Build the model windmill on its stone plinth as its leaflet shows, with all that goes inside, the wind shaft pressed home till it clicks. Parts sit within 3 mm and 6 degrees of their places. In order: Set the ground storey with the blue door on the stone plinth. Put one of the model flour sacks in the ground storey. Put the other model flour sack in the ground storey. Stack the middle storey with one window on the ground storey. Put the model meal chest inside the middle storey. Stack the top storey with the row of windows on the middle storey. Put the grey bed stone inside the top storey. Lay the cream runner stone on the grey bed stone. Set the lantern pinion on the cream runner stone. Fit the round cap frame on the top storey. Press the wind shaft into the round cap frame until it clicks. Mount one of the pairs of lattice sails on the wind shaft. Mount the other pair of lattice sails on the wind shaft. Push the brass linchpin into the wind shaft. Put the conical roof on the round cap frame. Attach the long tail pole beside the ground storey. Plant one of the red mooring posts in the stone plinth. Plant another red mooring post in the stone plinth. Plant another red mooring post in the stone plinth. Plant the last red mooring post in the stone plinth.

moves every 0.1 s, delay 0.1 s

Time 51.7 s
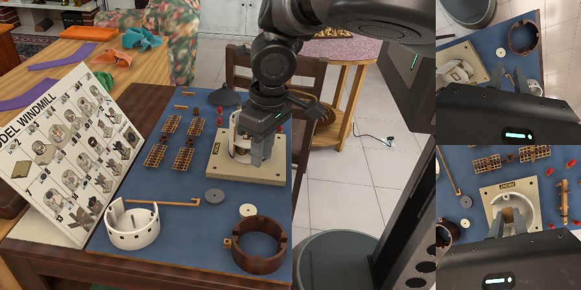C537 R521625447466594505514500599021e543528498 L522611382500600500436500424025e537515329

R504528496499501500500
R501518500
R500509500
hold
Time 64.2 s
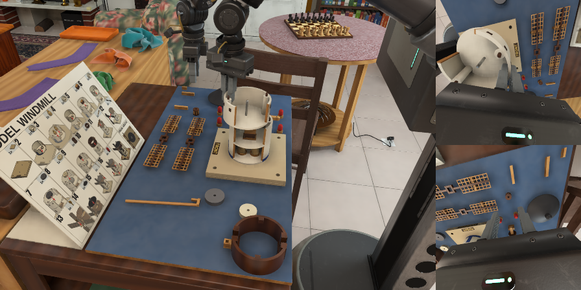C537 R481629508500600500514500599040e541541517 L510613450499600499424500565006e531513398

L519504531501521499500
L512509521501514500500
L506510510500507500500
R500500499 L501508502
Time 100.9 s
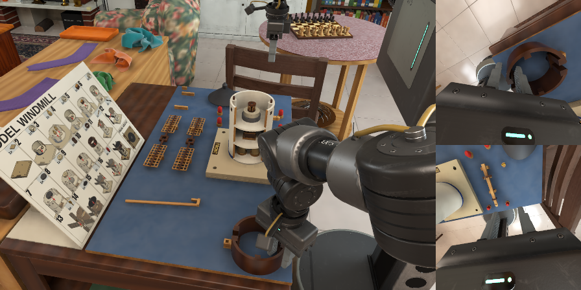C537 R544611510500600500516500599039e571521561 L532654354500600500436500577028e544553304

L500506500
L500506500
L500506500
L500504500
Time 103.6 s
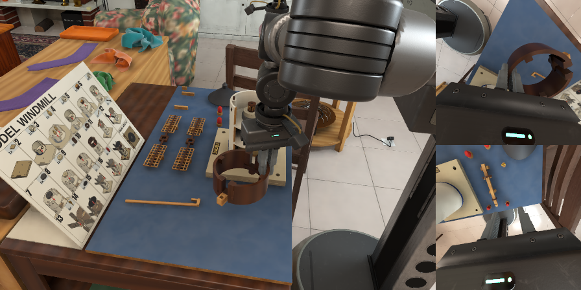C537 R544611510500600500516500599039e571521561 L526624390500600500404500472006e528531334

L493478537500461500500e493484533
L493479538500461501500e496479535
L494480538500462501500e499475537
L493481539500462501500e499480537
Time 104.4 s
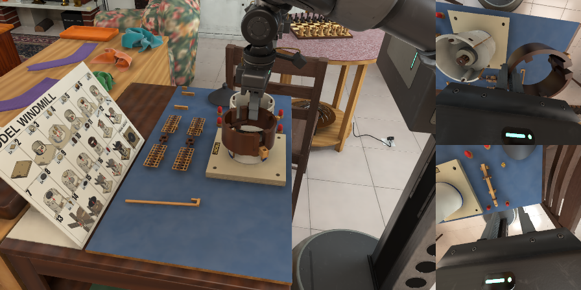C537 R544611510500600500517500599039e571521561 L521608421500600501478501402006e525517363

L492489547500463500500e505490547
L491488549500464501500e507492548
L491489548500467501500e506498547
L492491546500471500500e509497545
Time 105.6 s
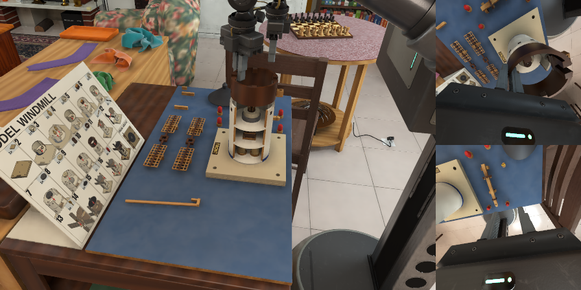C537 R544611510500600500516500599039e571521561 L514604458499600501565501424006e530516400

hold
hold
L500500500499501499500
L501501501499503499500
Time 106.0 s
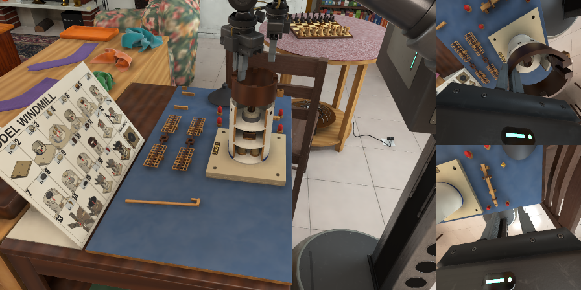C537 R544611510500600500516500599039e571521561 L515603459499600501565501424006e530516400

L502503501499504500500
L502505501500503500500
L501505500
L500505500
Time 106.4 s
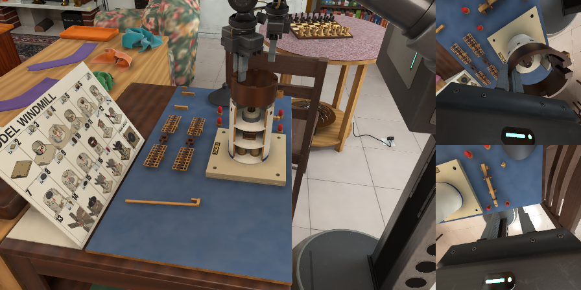C537 R544611511500600500517500599039e571521561 L515605459500600500562500421006e530517401

L500505499
L500506500
L500506500
L500506500
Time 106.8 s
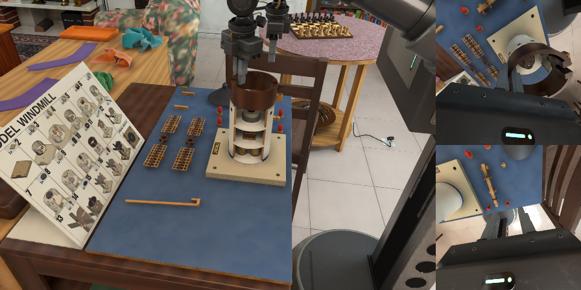C537 R544611510500600500516500599039e571521561 L515607459500600500562500421006e529519401

L501504499
hold
hold
L500501500
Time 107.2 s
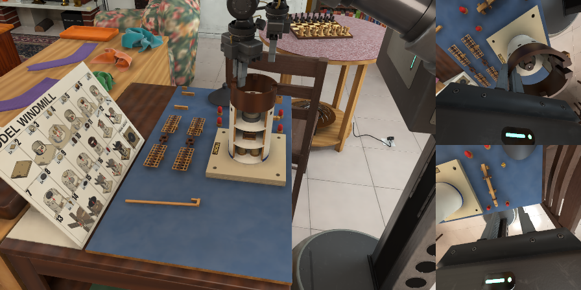C537 R544611510500600500516500599039e571521561 L515608459500600500562500421006e529519401

L500500500
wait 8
L500500500500500500519
hold
hold
hold
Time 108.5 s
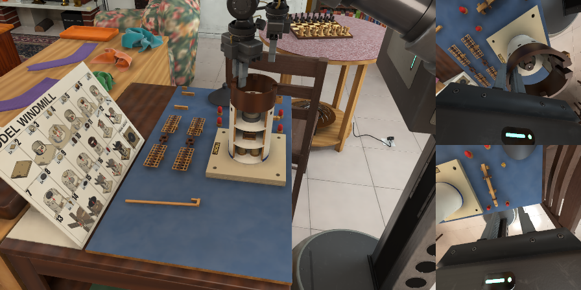C537 R544611510500600500516500599039e571521561 L515608459500600500562500421024e529520401

R497497497500500499500 L500494500
R489491491500500497500 L500482500
R481497483499500494500 L496469494
R474517476498500491500 L487461482
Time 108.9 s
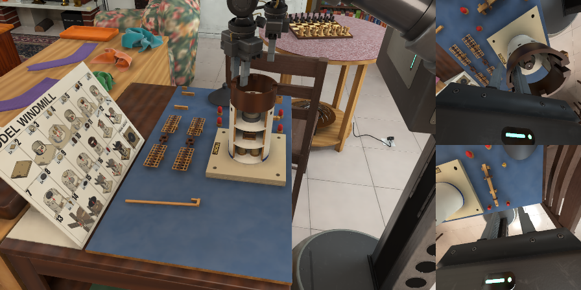C537 R542610509502600500516500599039e570520559 L515606459500600500562500421025e530518401

R473540474498500488500 L475463469
R476555478498500486500 L465476459
R483560483498500486500 L460494453
R490559488498500487500e473542469 L460512452
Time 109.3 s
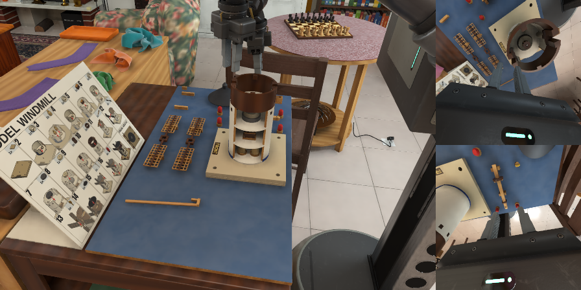C537 R532622500517598497516500599039e556530547 L506592449500600500562500421025e531510393

R495551491499500490500 L462525454
R499541495499500493500 L464533455
R501530497499500496500 L465536457e488522479
R502519499 L466538459e489523483
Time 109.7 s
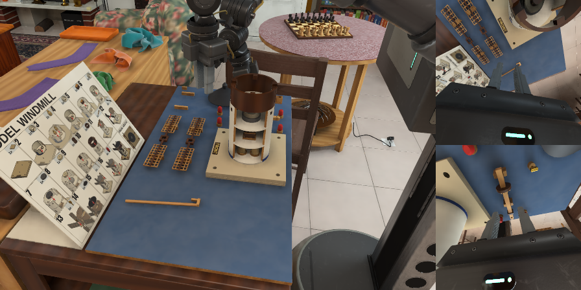C537 R529644496533594494517500599039e546547535 L488602428501600500562500421025e525518379

R501510500 L467539460e488528485
L467540459e487535484
L468538460e488536488
L470536463e490536490
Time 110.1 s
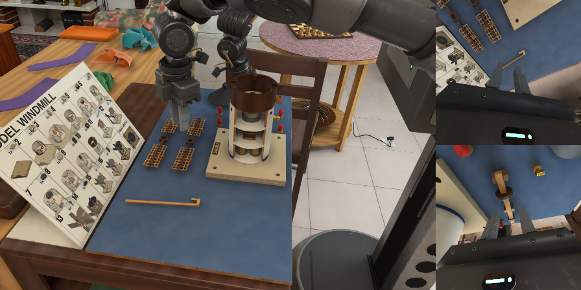C537 R530648496534594494516500599039e546549535 L476616414501600500562500421025e521527375

L476529471e493529495
R501500500 L485519481e496519498
L492509491e498510501
hold
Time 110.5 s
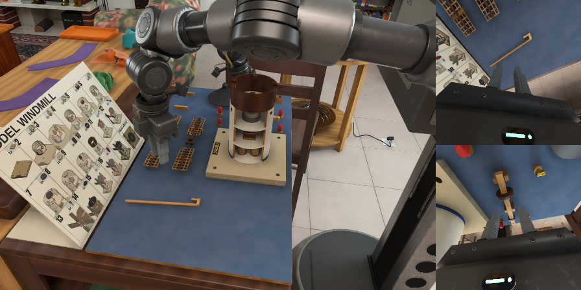C537 R530648496534594494516500599039e546549535 L466628402501600500562500421025e518539373

hold
hold
hold
R500507500500500500490
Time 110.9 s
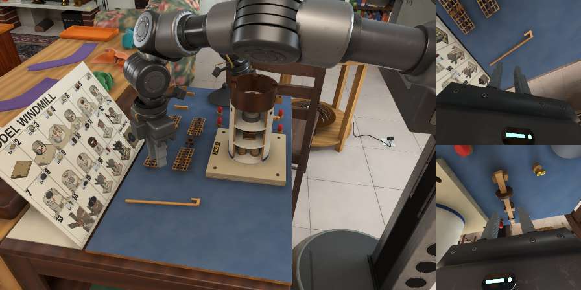C537 R530648496534594494517500599039e546549535 L465629402500600500562500421025e518539373

R500515500
R501522500
R500523500
R500519500
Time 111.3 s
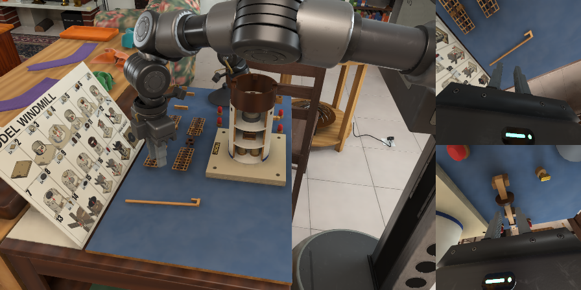C537 R530656496534594494517500599029e545555534 L465629402500600500562500421025e518539373

R500511500
R500505500
hold
hold
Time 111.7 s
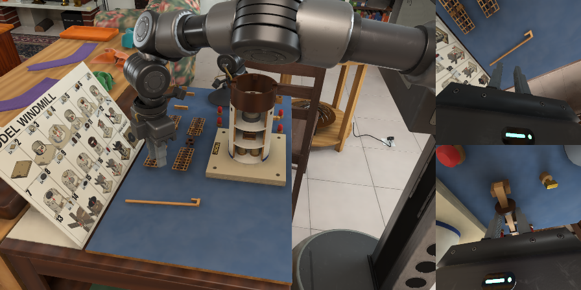C537 R530659496534594494516500599029e545557533 L465629402500600500562500421025e518539373

hold
R500500500500500500470
hold
hold
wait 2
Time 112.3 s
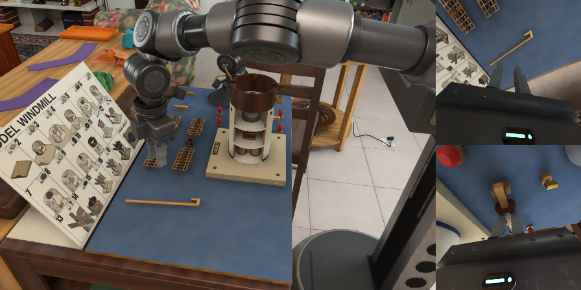C537 R530659496534594494516500599011e545557533 L465629402500600500562500421025e518539373

hold
R500493500
R500480500499498500500
R499466500497490503500
R499457499494478506500
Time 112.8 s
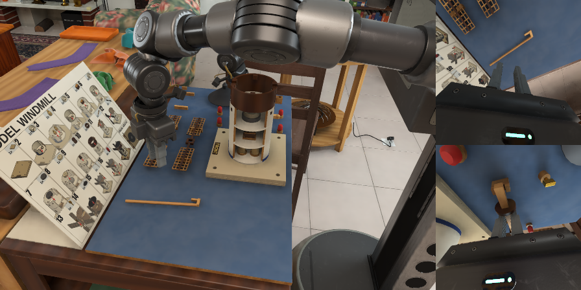C537 R530656496534594494516501599011e545555534 L465629402500600500562500421025e518539373

R499454497492468509500
R498455496491463509500e509455505
R498458495491461509500
R498461494493461509500
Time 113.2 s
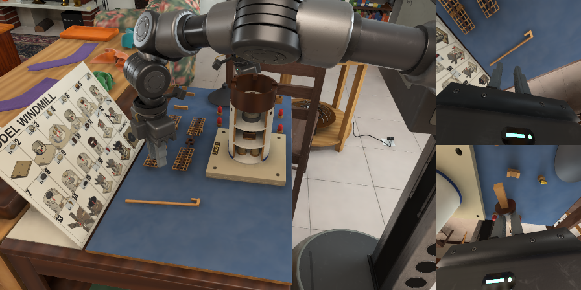C537 R529636495523597496470511595011e549535537 L465628402500600500562500421025e518539373

R497464492494461509500
R497465491495461509500
R497466489496460509500
R498468487497460509500
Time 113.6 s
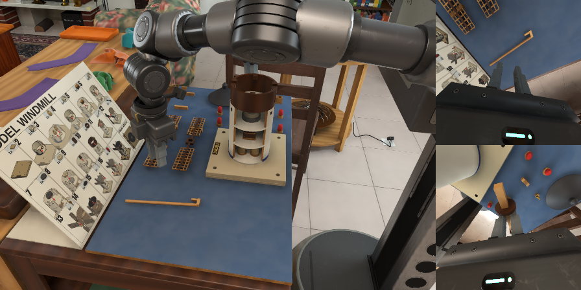C537 R528622492512599498424510564011e553521536 L465629402500600500562500421025e518539373

R497469485499460509500e510469487
R497471483500460509500e510470485
R497472481501460508500e509472482
R497474478502460508500e509474482
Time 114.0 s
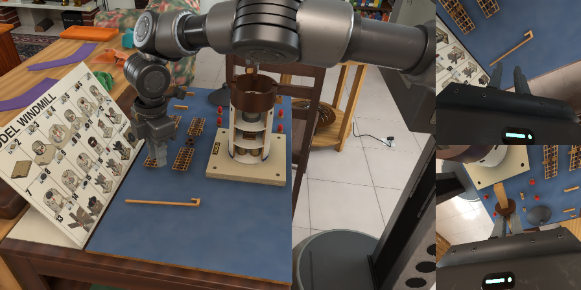C537 R526609486499600500401499512011e557509531 L465629402500600500562500421025e518539373

R496476477504460508500
R496477474505460508500
R496478471506460508500
R497481469507460508500
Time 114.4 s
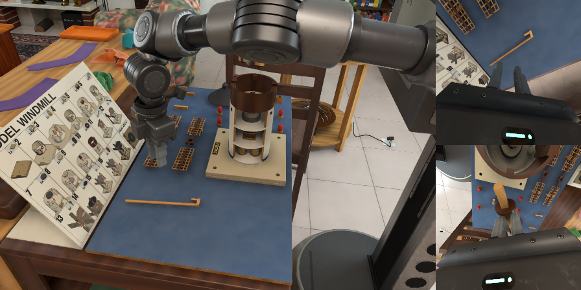C537 R525600476487599503410490457011e560500521 L465629402500600500562500421025e518539373

R496485466509461507500
R496490462510462507500
R496496461510464507500e503490456
R496501461510466506500
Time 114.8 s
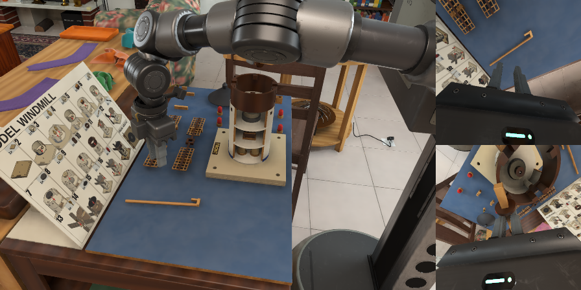C537 R523594464477597505441490420011e561496510 L465628402500600500562500421025e518539373

R497506466509472505500
R498510474507479504500 L500500500
R498512483505486503500
R499512492
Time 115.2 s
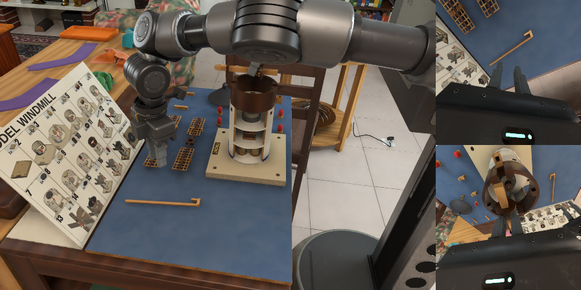C537 R521597449468594506480500402011e560496492 L465629401500600500562500421025e518539373

R500508498
hold
hold
R500500501500499500500
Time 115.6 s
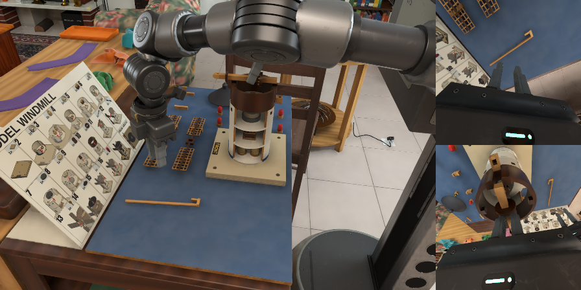C537 R521600448467594506484501401011e559497491 L465629402500600500562500421025e518539373

R500500500
R500500500500500500500
hold
hold
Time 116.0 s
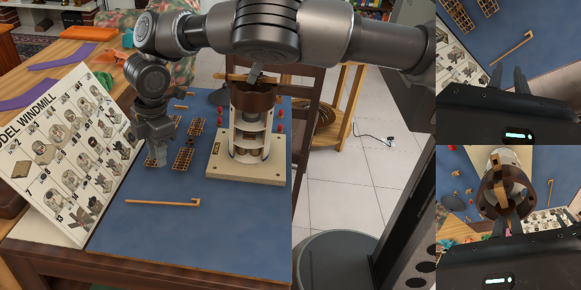C537 R521600448467594506484501401011e559497491 L465629402500600500562500421025e518539373

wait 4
R500501500
R500503501500499500500
R500505501
R500505500
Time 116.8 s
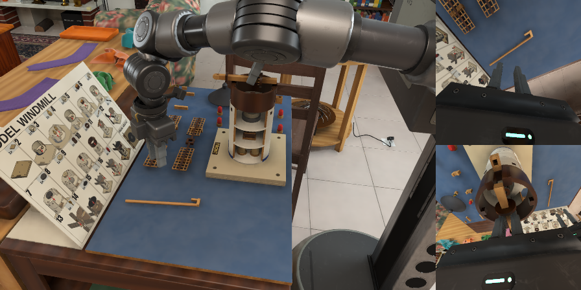C537 R521601448467594506485501401011e559498491 L465629401500600500562500421025e518539373

R500505500
R500505500
R501505500
R501506500
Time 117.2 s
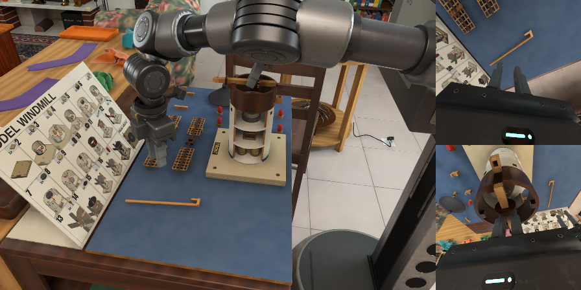C537 R521603448467594506485501401011e558499491 L465629401500600500562500421025e518539373

R500506500
R500506500
R500505500
R500505500
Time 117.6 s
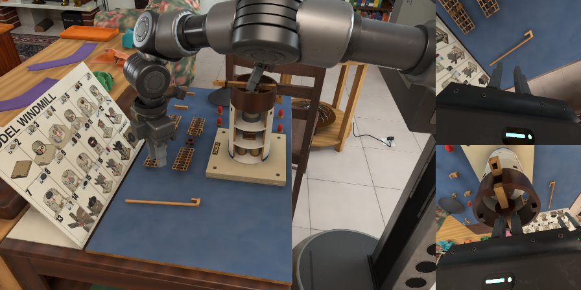C537 R521605448467594506485501401011e557501490 L465629402500600500562500421025e518539373

R500505501
R500505501
R500505500
R501506500
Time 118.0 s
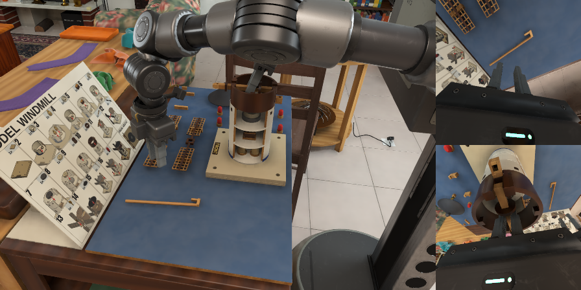C537 R521608448467594506485501401011e556502490 L465629402500600500562500421025e518539373

R501506500
R500505500
R500505500
R500505500
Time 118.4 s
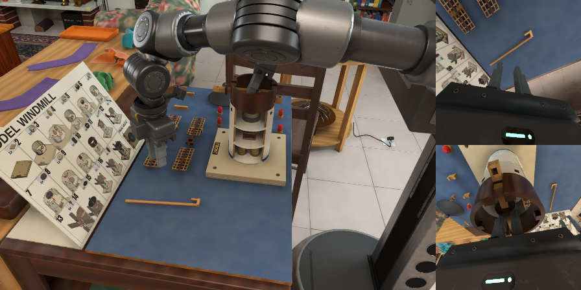C537 R521610448467594506485501401011e555504490 L465629402500600500562500421025e518539373

hold
R500500500
hold
hold
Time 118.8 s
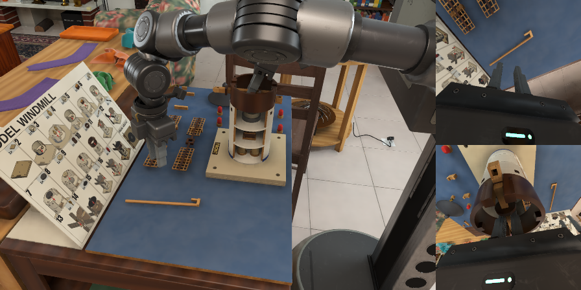C537 R521610448466594506485501401011e555504490 L465629402500600500562500421025e518539373

hold
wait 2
R500500500500500499531
hold
hold
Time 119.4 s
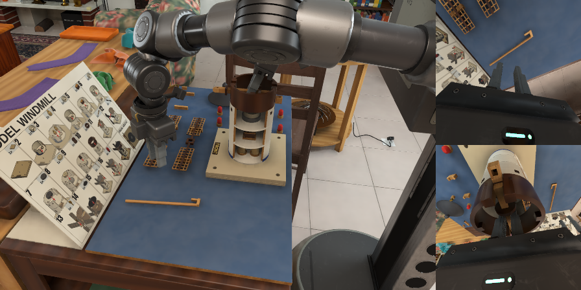C537 R521610448467594506485501401018e555504490 L465629402500600500562500421025e518539373

hold
hold
hold
R501499500
R504490500
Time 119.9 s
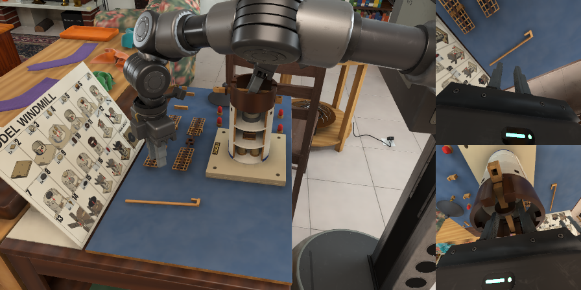C537 R521610448467594506485501401042e555504490 L465629402500600500562500421025e518539373

R506478500499501501500
R498466502496505500500
R486461507491511499500
R469465512486518497500
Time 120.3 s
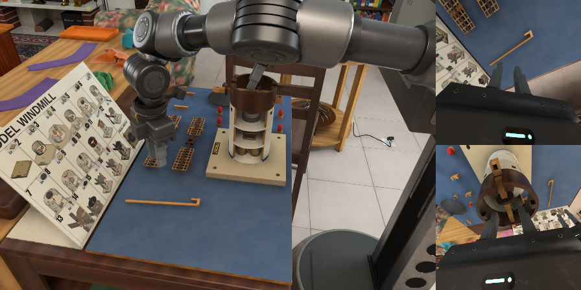C537 R520598449467594503478495403042e559498496 L466628401500600500562500421025e518539373

R457477515483523495500
R454497515482525494500
R457515514481527493500
R464529512481528492500
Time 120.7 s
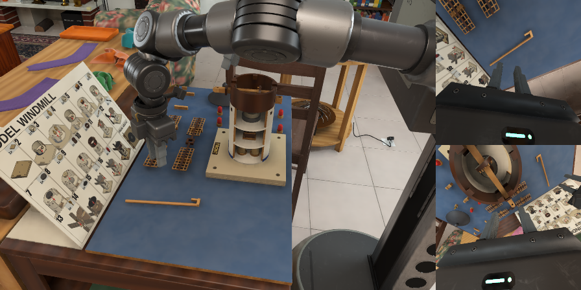C537 R503595455473596489446476419042e554505510 L465629402500600500562500421025e518539373

R470536509481528490500
R476541507482528489500
R479544505483527489500
R481545505484527487500
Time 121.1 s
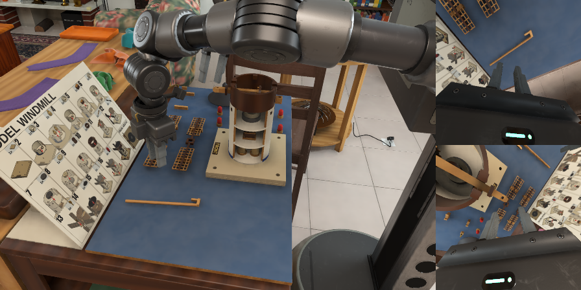C537 R492611459480595474416470454042e547524520 L465629402500600500562500421025e518539373

R482546504484527486500
R482547505484527485500
R482547505485525485500
R483545505488522486500
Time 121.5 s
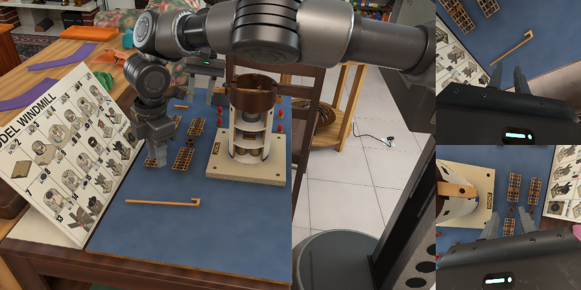C537 R485629461487591460402483493042e543545524 L465629402500600500562500421025e518539373

R484541503490518488500
R488535502493513490500
R492529500495510493500
R496520499497506496500
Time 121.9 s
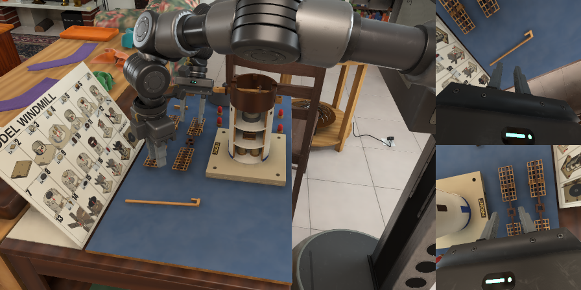C537 R480644462492587452401499515042e541560520 L465629402500600500562500421025e518539373

R499512499
R500505500
R500502500500500500500
hold
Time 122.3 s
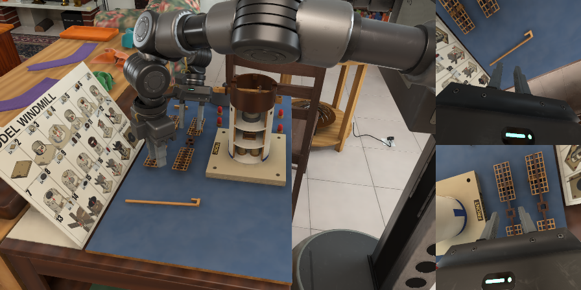C537 R479647462492587451401500517042e541563519 L465629402500600500562500421025e518539373

hold
hold
R500507500
R500516500
R500525499
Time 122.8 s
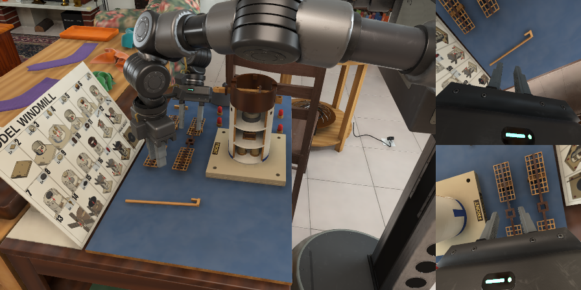C537 R479649462492587451401501517042e541565518 L465629402500600500562500421025e518539373

R499528499
R500523500
R501514501
R500505500
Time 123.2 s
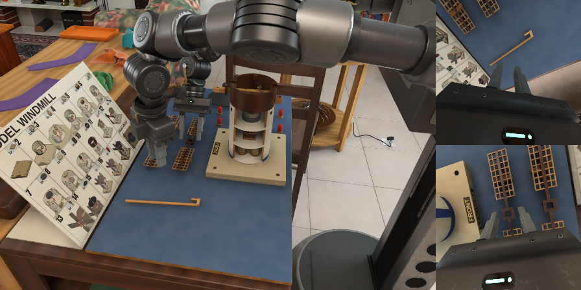C537 R479658462492587451401501517042e541571515 L465629402500600500562500421025e518539373

hold
hold
hold
R500500500500500501460 L500500500500500500535
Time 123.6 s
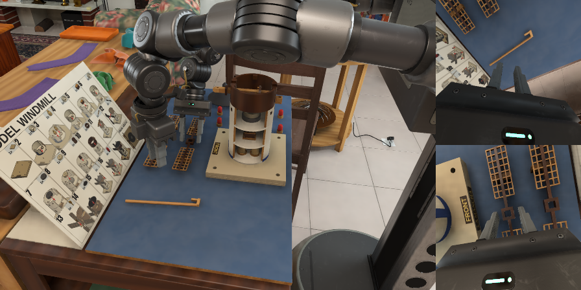C537 R479660461492587451401501517042e541572514 L465629402500600500562500421025e518539373

R500500500500500501460
R501500500500500500460
R501499500500500500466
hold
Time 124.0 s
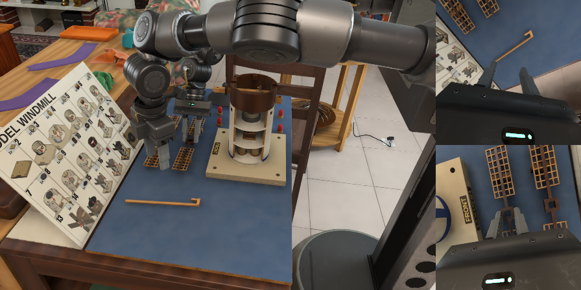C537 R479660462491587451401500517024e541572515 L465629402500600500562500421060e518539373

hold
R500493500499501499500
R501481501498502499500
R505464503493504498500 L502494504502498499500
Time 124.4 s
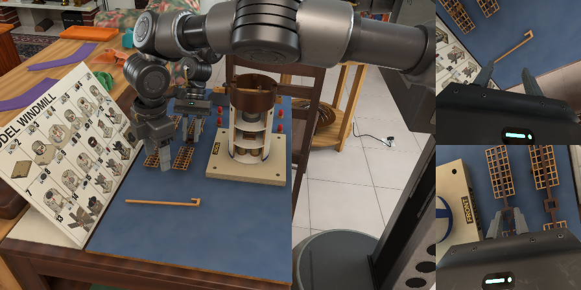C537 R479656461491586450402501518024e541570517 L465629402500600500562500421060e518539373

R512450506486508497500 L505483511506494498500
R517441508479511495500 L510471522512489495500
R520437510475513494500 L515463534518483491500
R521437509473512492500 L517460542522479487500
